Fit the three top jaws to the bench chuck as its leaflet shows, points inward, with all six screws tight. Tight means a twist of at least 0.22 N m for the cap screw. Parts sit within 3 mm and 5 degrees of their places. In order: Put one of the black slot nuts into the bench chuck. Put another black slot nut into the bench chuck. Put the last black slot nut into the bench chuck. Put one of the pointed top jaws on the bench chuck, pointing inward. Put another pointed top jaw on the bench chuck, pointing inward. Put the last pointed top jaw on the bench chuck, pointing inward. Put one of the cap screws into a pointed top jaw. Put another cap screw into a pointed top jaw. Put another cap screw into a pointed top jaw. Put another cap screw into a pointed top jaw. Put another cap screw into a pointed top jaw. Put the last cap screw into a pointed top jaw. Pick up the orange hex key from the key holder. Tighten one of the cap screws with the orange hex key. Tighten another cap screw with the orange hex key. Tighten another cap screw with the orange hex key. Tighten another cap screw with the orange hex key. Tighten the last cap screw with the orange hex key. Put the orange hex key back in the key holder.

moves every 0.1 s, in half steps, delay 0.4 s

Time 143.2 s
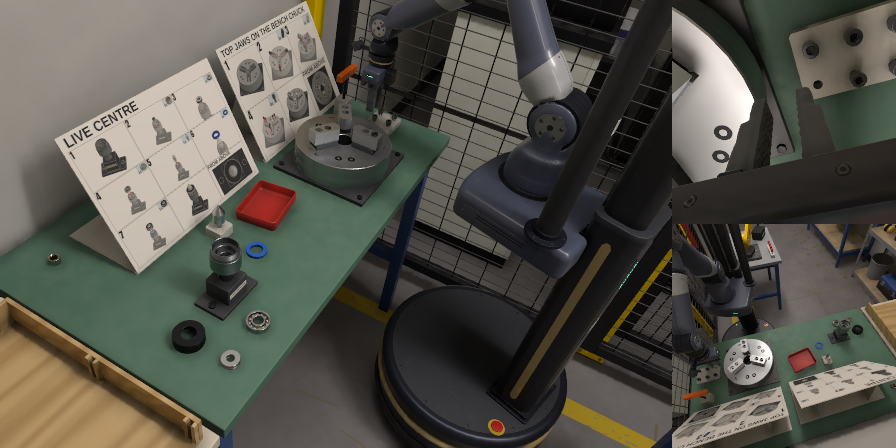C542 R546691584500600500549501587022e593574547

R502506501
hold
hold
hold
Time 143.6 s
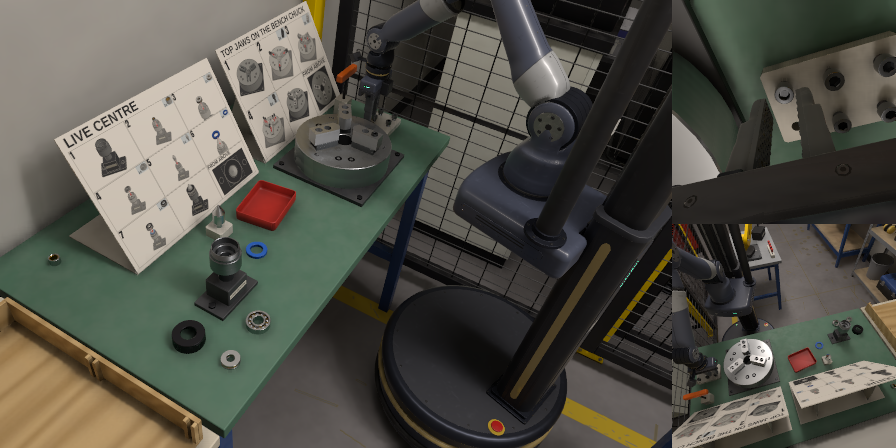C542 R546702591500600500549500587022e588581554

hold
hold
R501498498
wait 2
R503498499
hold
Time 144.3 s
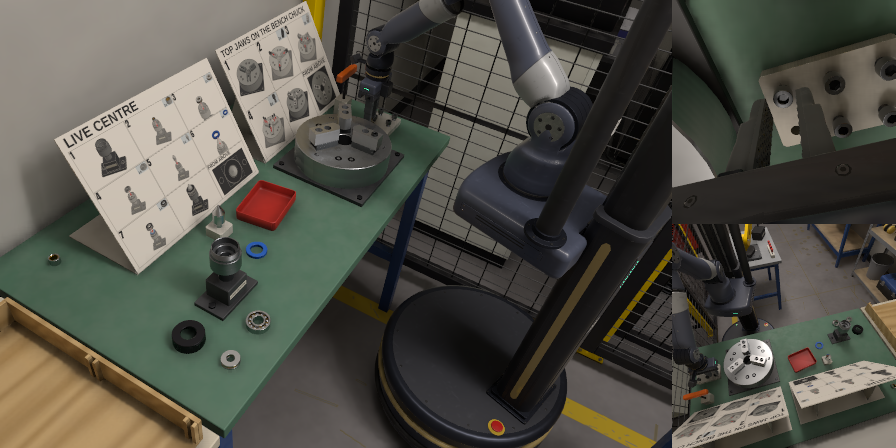C542 R546703591500600500549500587022e588581555

R503500499
R503508499
R503516499
R502514501
R502508501
hold
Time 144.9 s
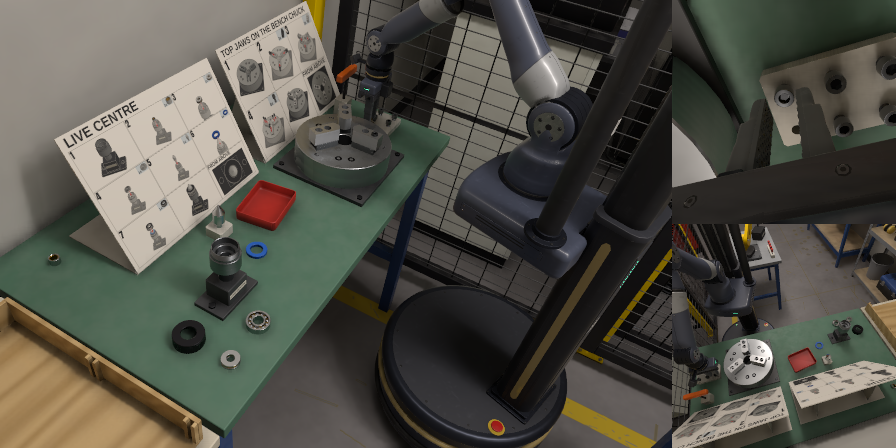C542 R546703591499600500549500587022e588581555

hold
R501498498500500500488
hold
hold
